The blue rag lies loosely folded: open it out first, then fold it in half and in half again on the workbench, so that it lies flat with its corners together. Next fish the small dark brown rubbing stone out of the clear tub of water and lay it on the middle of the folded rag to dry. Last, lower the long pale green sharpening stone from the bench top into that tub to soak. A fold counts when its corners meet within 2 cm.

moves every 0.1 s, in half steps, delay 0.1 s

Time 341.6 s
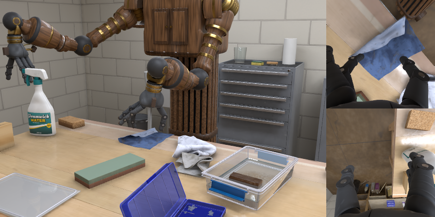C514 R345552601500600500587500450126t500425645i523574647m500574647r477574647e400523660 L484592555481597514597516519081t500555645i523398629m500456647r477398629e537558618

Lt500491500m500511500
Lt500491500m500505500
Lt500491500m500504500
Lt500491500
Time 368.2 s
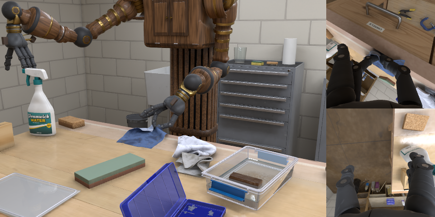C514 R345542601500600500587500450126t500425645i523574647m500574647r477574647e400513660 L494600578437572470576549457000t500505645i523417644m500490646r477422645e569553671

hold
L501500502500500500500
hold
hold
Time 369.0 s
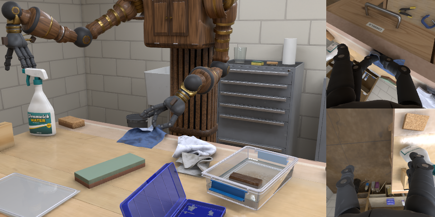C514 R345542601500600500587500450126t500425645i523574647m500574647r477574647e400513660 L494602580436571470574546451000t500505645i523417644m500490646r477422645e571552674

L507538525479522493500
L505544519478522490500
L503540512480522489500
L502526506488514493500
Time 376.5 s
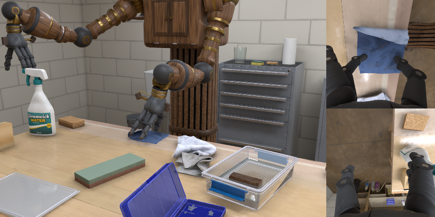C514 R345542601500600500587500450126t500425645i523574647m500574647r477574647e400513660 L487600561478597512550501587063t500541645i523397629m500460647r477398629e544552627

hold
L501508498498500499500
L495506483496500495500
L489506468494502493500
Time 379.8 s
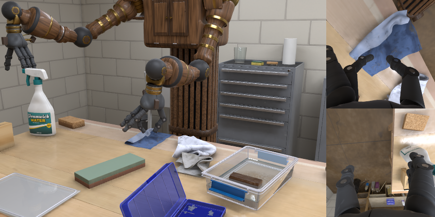C514 R345542601500600500587500450126t500425645i523574647m500574647r477574647e400513660 L487594553488599509596509528026t500521645i523397629m500477647r477398629e538549620

L504500507499530502500t500495500m500505500
L507500509501530502500t500495500m500505500
L507500509501532502500t500495500m500505500
L506500507499532502500t500495500m500505500
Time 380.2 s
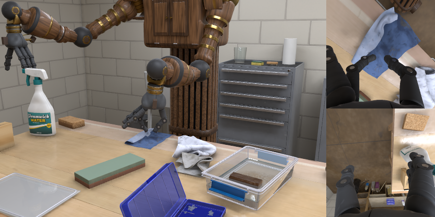C514 R345542601500600500587500450126t500425645i523574647m500574647r477574647e400513660 L488594554489599511599510507017t500517645i523397629m500482647r477398629e539549621

L506498507501532502500t500495500m500505500
L507498509502530499500t500495500m500505500
L504498507502530499500t500495500m500505500
L504504507502528499500t500495500m500505500
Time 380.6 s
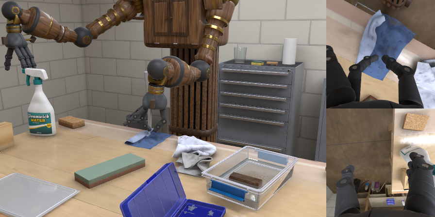C514 R345542601500600500587500450126t500425645i523574647m500574647r477574647e400513660 L489594556491599513598512483005t500511645i523397629m500488647r477398629e539549620

L503520503505518495500t500496500m500505500
L501534502506506490500t500499500m500503500
L498532501t500496498i500501501m500506497r500501500
L500522500499500498500t500492497i500504503m500511495r500503503
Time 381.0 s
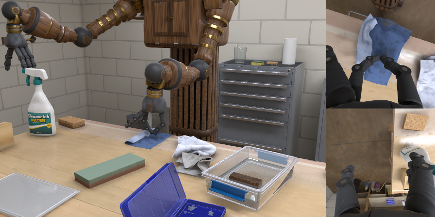C514 R345542601500600500587500450126t500425645i523574647m500574647r477574647e400513660 L490599557497598518595508470000t500508645i523397629m500492647r477398629e537548619

L502512499t500494498i500506505m500508497r500506505
L500504500500500500500t500497499m500505498r500506505
L492504502505500496500t500501500i500501501m500502499r500502502
L487504504510500493500t500504500i500497497m500499499r500497497
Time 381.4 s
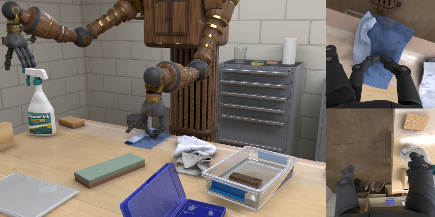C514 R345542602500600500587500450126t500425645i523574647m500574647r477574647e400513660 L490601557498598518595507470000t500506645i523403634m500492647r477403634e536547618

L487504504509500493500t500512500i500495496m500490500r500494495
L490504503505500495500t500506500m500496500
L493504504503500497500t500514500m500490500
L495504504504500499500t500510501m500496500
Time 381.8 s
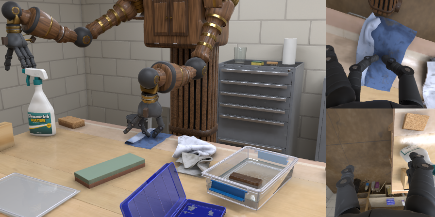C514 R345542601500600500587500450126t500425645i523574647m500574647r477574647e400513660 L488601557502597522595505470007t500512644i523398630m500487647r477400631e534545615

L495504504504500499500t500517501m500490500
L496502501504500499500t500514501m500495500
L496502501504500499500t500519501m500492500
L496504501504500499500t500516501
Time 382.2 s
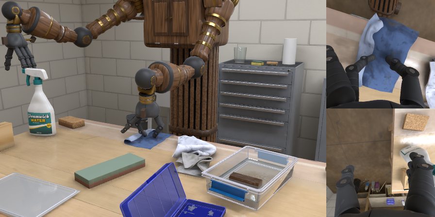C514 R345542601500600500587500450126t500425645i523574647m500574647r477574647e400513660 L486601558503597525595505470028t500524644i523398629m500479646r477398629e532544614

L495504504t500517500m500493500
L497504503502500499500t500515500m500493500
L497504503504500499500t500514500m500494500
L496504501504500499500t500513500m500493500
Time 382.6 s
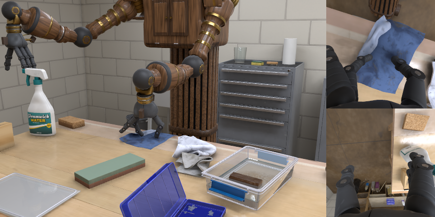C514 R345542601500600500587500450126t500425645i523574647m500574647r477574647e400513660 L484601558504596526595504470047t500536644i523398629m500472647r477398629e531543613

L496504501504500499500t500510501
L496504501t500510501m500494500
L497502503502500499500t500507501
L497504503502500499500t500508500m500494500
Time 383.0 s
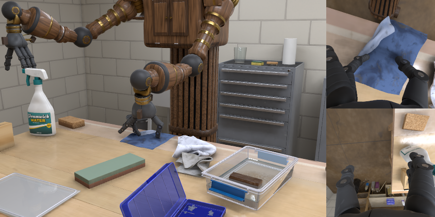C514 R345542601500600500587500450126t500425645i523574647m500574647r477574647e400513660 L483601558506596529595503470064t500546644i523398629m500464647r477398629e529541611

L496504501504500499500t500505500
L496504501t500505500m500494500
L496502501
L495502504502500501500t500505501m500494500
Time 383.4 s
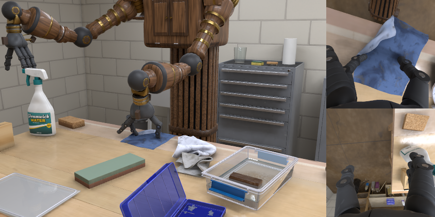C514 R345542601500600500587500450126t500425645i523574647m500574647r477574647e400513660 L482601559507595530595503470074t500551644i523398629m500459647r477398629e528540610

L494502502504500501500t500503501
L494502502t500504500m500494500
L497504503t500501500
L495502504502500501500t500503500m500494500
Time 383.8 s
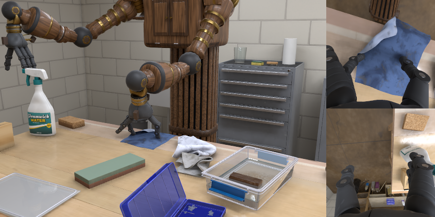C514 R345542601500600500587500450126t500425645i523574647m500574647r477574647e400513660 L480601559507594532595503470086t500556645i523398629m500453647r477398629e527539609

L495502504t500501501m500496500
L494502502502498499500t500502501m500495500
L494502502502498499500m500496500
L493502504502500501500t500501500m500495500
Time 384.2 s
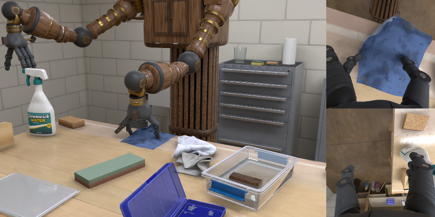C514 R345542601500600500587500450126t500425645i523574647m500574647r477574647e400513660 L479601560508594533595502470096t500560645i523398629m500447647r477398629e526538608

L493502504502500501500t500501500m500496500
L495502504m500497500
L496502501t500498501
L498498501t500497501
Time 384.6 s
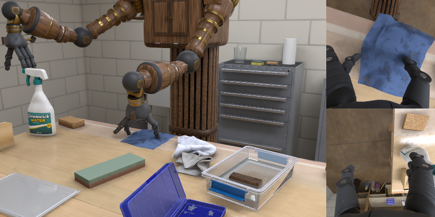C514 R345542601500600500587500450126t500425645i523574647m500574647r477574647e400513660 L478601560509594534595502470103t500564644i523398629m500443647r477398629e525537608

L501486502502500508500t500495501
L501470502501498512500t500492501m500504500
L502460499497496519500t500487500m500511500
L504460501496496524500m500511500
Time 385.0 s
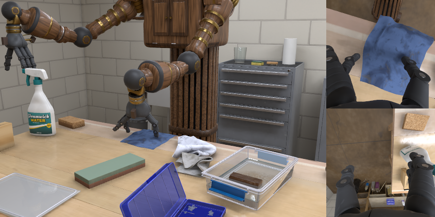C514 R345542601500600500587500450126t500425645i523574647m500574647r477574647e400513660 L478598560504594535595507470099t500560645i523398629m500443647r477398629e526539609

L507474502498498515500m500511500
Lt500495500m500511500
Lt500495500m500512500
L498500499t500493500m500510500
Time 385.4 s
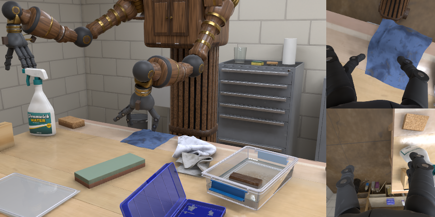C514 R346542601500600500587500450126t500425645i523574647m500574647r477574647e400513660 L479593560493594533595517472075t500550645i523398629m500457647r477398629e530542612

Lt500491500m500505500
Lt500491500m500503500
Lt500490500
Lt500498500m500507499
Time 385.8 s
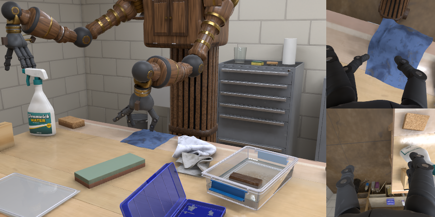C514 R345542601500600500587500450126t500425645i523574647m500574647r477574647e400513660 L478593560493594533595516472057t500540645i523398629m500466647r477398629e530542612

Lt500497500m500501500
Lt500497499m500503499
Lt500497500m500498500
Lm500498500
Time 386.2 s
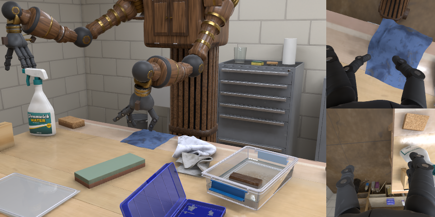C514 R345542601500600500587500450126t500425645i523574647m500574647r477574647e400513660 L478593560493594533595516472050t500537645i523398629m500469646r477398629e530542612

L503498503499494502500
L508498506498488507500
L513502509498484509500
L513502509498482509500
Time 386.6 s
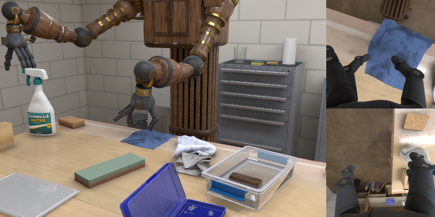C514 R345542601500600500587500450126t500425645i523574647m500574647r477574647e400513660 L479593561490594532595518476050t500535645i523398629m500468646r477398629e532544614

L513502509496482507500
L512502507496482507500
L511502509496482507500
L511500509493482506500
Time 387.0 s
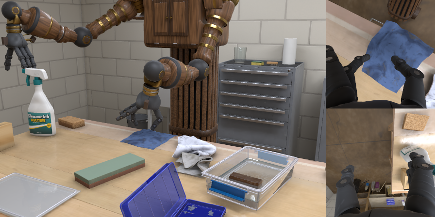C514 R345542601500600500587500450126t500425645i523574647m500574647r477574647e400513660 L481593562479594526597524490050t500535645i523398629m500467646r477398629e539549620

L511500509493482506500
L511502509496482507500
L510502507496482507500
L512502507495482505500
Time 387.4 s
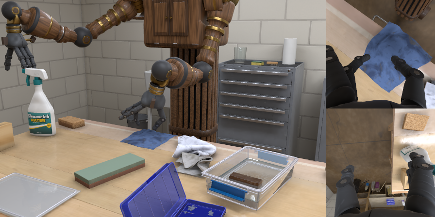C514 R345542601500600500587500450126t500425645i523574647m500574647r477574647e400513660 L483594564472594520596528501050t500535645i523398629m500467646r477398629e543552626

L513502509495482505500
L511502509493482506500
L511500509493482506500
L511500509495482505500
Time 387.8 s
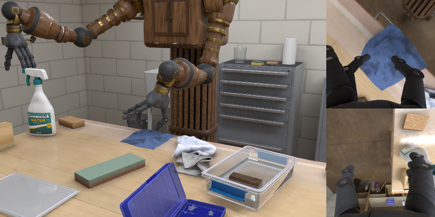C514 R345542601500600500587500450126t500425645i523574647m500574647r477574647e400513660 L486594565466593512594533513050t500535645i523398629m500467646r477398629e547554632

L511502509495482505500
L510502507496482507500
L510502507494482508500
L511502509494482508500
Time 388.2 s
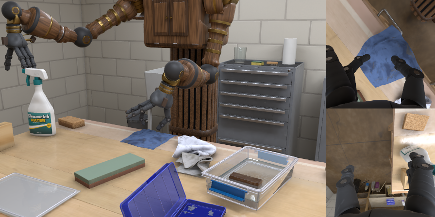C514 R345542601500600500587500450126t500425645i523574647m500574647r477574647e400513660 L488594567459591502589539526050t500535645i523398629m500467646r477398629e553556641

L514502513494478510500
L516504514493472512500
L519504517496468514500
L521504517498466513500
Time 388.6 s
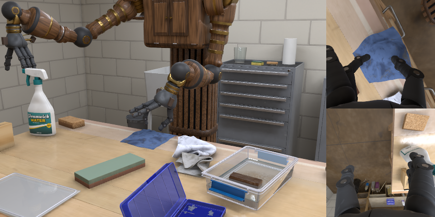C514 R345542601500600500587500450126t500425645i523574647m500574647r477574647e400513660 L490595569454588492581546537050t500535645i523398629m500467646r477398629e557556649

L521504515499468513500
L519504515503468512500
L519504515505470511500
L519504515507470510500
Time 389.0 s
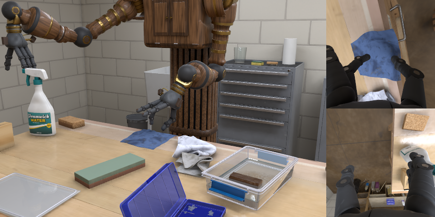C514 R345542601500600500587500450126t500425645i523574647m500574647r477574647e400513660 L495596573449584479562553558050t500535645i523398629m500467646r477398629e564555662

L519504515507470510500
L519504515507470510500
L516516512507478509500
L508538506
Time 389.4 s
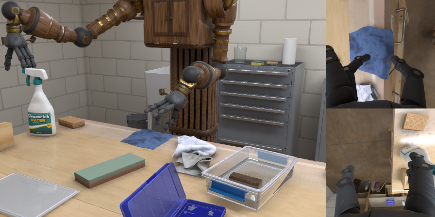C514 R345542601500600500587500450126t500425645i523574647m500574647r477574647e400513660 L499597576448581472544553572050t500535645i523398629m500467646r477398629e568554669

L502538501
L500518500
hold
hold
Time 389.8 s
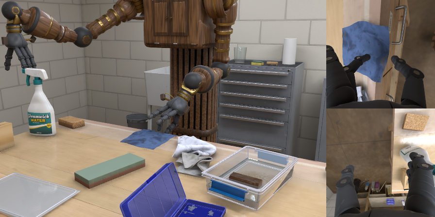C514 R345542601500600500587500450126t500425645i523574647m500574647r477574647e400513660 L500603576448581472542553574050t500535645i523398629m500467646r477398629e570554669

L499500502
L496504501
L494510500
L496516499
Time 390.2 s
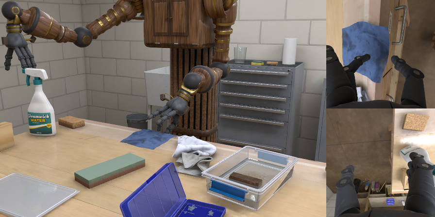C514 R345542601500600500587500450126t500425645i523574647m500574647r477574647e400513660 L499603576448581472542553574050t500535645i523398629m500467646r477398629e569554669

L500516500
L502510499
hold
L497500497
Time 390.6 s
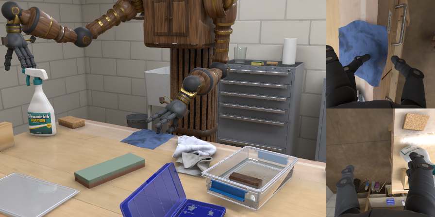C514 R345542601500600500587500450126t500425645i523574647m500574647r477574647e400513660 L499606576448581472542553574050t500535645i523398629m500467646r477398629e569554668

L496500493
L495500491
L495500491
L496500495
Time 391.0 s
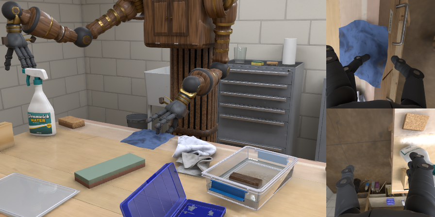C514 R345542601500600500587500450126t500425645i523574647m500574647r477574647e400513660 L498606575448581472542553574051t500535645i523398629m500467646r477398629e568554667

hold
L501494502
L500490500
L500492500
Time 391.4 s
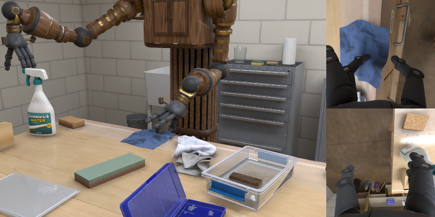C514 R345542601500600500587500450126t500425645i523574647m500574647r477574647e400513660 L498606574448581472542553574051t500535645i523398629m500467646r477398629e568554667

hold
hold
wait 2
L504500499t500503500m500497500
L505502496
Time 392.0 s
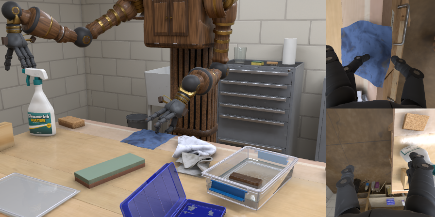C514 R345542601500600500587500450126t500425645i523574647m500574647r477574647e400513660 L498605574448581472542553574051t500535645i523398629m500467646r477398629e568555666

L499504488t500502500
L492504479m500499500
L490502480
L492500488t500498500m500503500
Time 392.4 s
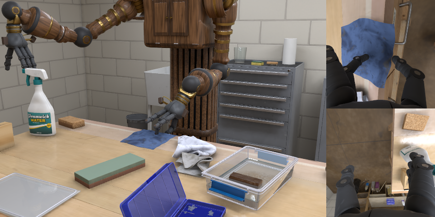C514 R345542601500600500587500450126t500425645i523574647m500574647r477574647e400513660 L497606571448581472542553574055t500537645i523398629m500464646r477398629e568555663

L497498497t500496499m500505499
L501496502t500496500m500503500
L504494505t500498500m500502500
L504494505t500495499i500501501m500507499r500501501
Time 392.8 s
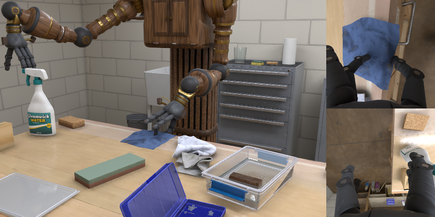C514 R345542601500600500587500450126t500425645i523574647m500574647r477574647e400513660 L496606570448581472542553574049t500534645i523398629m500468646r477398629e567555662

L504496505t500492499i500505504m500512498r500505504
L504496505t500493499i500508506m500509499r500508507
L504496505t500496500i500498498m500502501r500498498
L504496507t500497501m500501502
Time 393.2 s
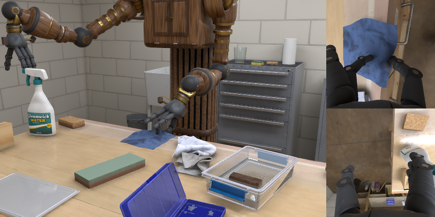C514 R345542601500600500587500450126t500425645i523574647m500574647r477574647e400513660 L497605571448581472542553574033t500528644i523404634m500477645r477403634e568555664

L504496507t500497501m500502502
L504496505t500496501m500504501
L503496503t500495500m500505500
L504496505t500495500m500506500
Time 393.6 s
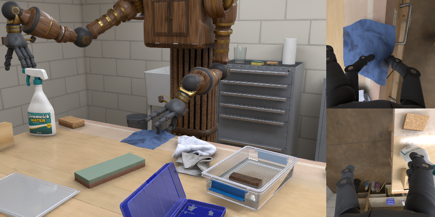C514 R345542601500600500587500450126t500425645i523574647m500574647r477574647e400513660 L498604573448581472542553574029t500525645i523398629m500479647r477398629e568555665

L504496505t500495500m500505500
L502496506t500495500m500506500
L502496506t500495500m500506500
L504498505t500495500m500506500
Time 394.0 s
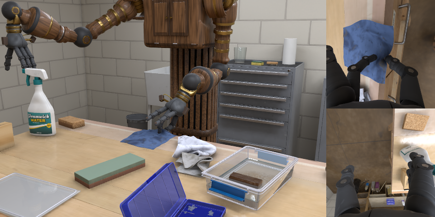C514 R345542601500600500587500450126t500425645i523574647m500574647r477574647e400513660 L498603574448581472542553574016t500519645i523398629m500486647r477397629e569555666

L504498507t500495500m500506500
L504496507t500495500m500506500
Lt500495500m500501499
Lt500495500
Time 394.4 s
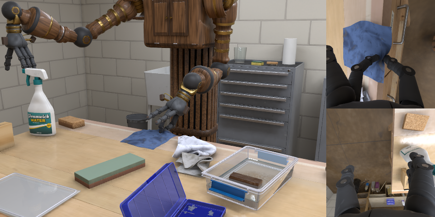C514 R345542601500600500587500450126t500425645i523574647m500574647r477574647e400513660 L499603575448581472542553574004t500513645i523398629m500492647r477397629e569554668

Lt500495500
L500498500498500501500t500495500
L500486500491500505500t500495500
L499470498484500509500t500495500
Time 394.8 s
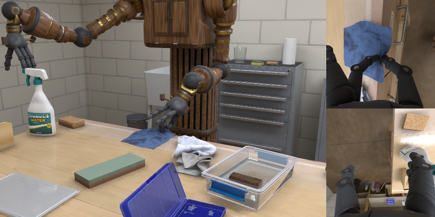C514 R345542601500600500587500450126t500425645i523574647m500574647r477574647e400513660 L499603575448580471542553573000t500509645i523398629m500491646r477397629e569554668

L496460493479500512500t500494500
L491458484477500513500t500498499m500503499
L487456475480500512500t500495497i500503503m500510497r500503503
L484458473486500508500t500492495i500506505m500515494r500506505
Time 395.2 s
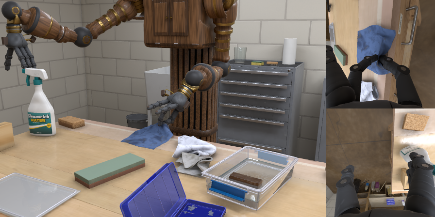C514 R345542601500600500587500450126t500425645i523574647m500574647r477574647e400513660 L498595573442571460537567564000t500506646i523398629m500488647r477397629e570553673

L488474480t500491495m500515494r500506505
L496492493499500502500i500506505r500506505
Li500506505r500506505
Li500507505r500506505
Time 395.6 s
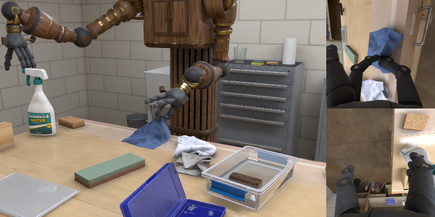C514 R345542601500600500587500450126t500425645i523574647m500574647r477574647e400513660 L495589569439566456535572560000t500506645i523404635m500490647r477404635e570553671

Li500506504r500507505
Li500504503r500504503
Li500505503
Lr500501501
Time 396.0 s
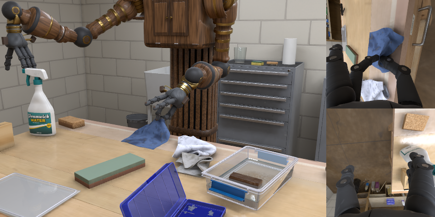C514 R345542601500600500587500450126t500425645i523574647m500574647r477574647e400513660 L496589569439566456534572560000t500506645i523410639m500490647r477410639e570553671

Li500502501
Li500502501
Li500502501
Li500503501
Li500503501
Li500503501
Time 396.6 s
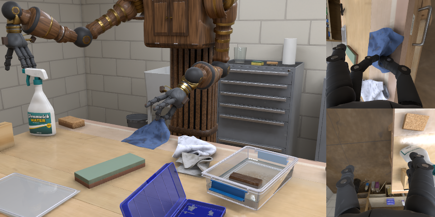C514 R345542601500600500587500450126t500425645i523574647m500574647r477574647e400513660 L496589569439566456535572560000t500506645i523418643m500490647r477411640e570553671

Li500504502
Li500504502
hold
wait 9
L489482482514502492500
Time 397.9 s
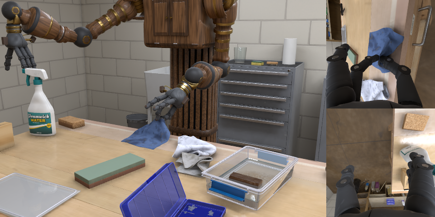C514 R345542601500600500587500450126t500425645i523574647m500574647r477574647e400513660 L496589569439566456535572560000t500506645i523422645m500490647r477411640e570553671

L478466465527502484500
L469466450531500479500
L469478449533500478500
L469486449533500478500
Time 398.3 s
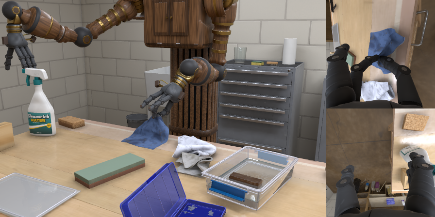C514 R345542601500600500587500450126t500425645i523574647m500574647r477574647e400513660 L492584563446577468541558570000t500506645i523422645m500490647r477411640e561556657

L472496452531500479500
L472508452531500479500
L469518450530500481500
L469528450530500481500
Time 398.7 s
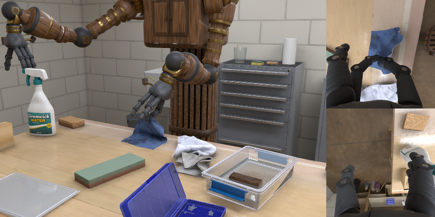C514 R345542601500600500587500450126t500425645i523574647m500574647r477574647e400513660 L485585551461591491549529582000t500506645i523422645m500490647r477411640e547553626

L473536456528500482500
L477536463526500482500
L481534468524500483500
L485532475525500485500
